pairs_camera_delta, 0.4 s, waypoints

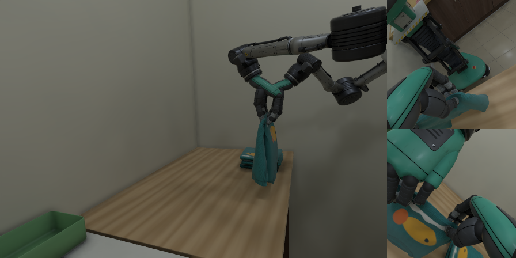R 274 -50 868, -9 98 20, -96 -14 25, 2, tips 17 42 122, 20 59 125, 4 58 125, -12 53 121, -27 55 109. L 225 -29 749, -9 98 20, -92 -15 35, 2, tips 16 -40 123, 22 -58 126, 4 -57 125, -13 -52 122, -27 -52 109. Base. Camera 1160, -6 -99 -15

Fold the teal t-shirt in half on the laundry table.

R: position x=-2 y=+0 z=+0 rotation rx=-0.1 ry=+0.8 rz=+0.3 grip=-2 thumb thumb_x=+0 thumb_y=+15 thumb_z=-6 index index_x=+0 index_y=-13 index_z=-5 middle middle_x=+1 middle_y=-4 middle_z=-2 ring ring_x=+0 ring_y=+0 ring_z=+1 little little_x=+0 little_y=+1 little_z=+0 | L: position x=-2 y=+0 z=+0 rotation rx=+0.3 ry=-0.1 rz=+0.3 grip=-2 thumb thumb_x=+1 thumb_y=-17 thumb_z=-7 index index_x=-2 index_y=+15 index_z=-6 middle middle_x=+1 middle_y=+6 middle_z=-3 ring ring_x=+1 ring_y=+1 ring_z=+0 little little_x=-1 little_y=-1 little_z=+0 | base forward=+0 left=+0 turn_left=+0.0
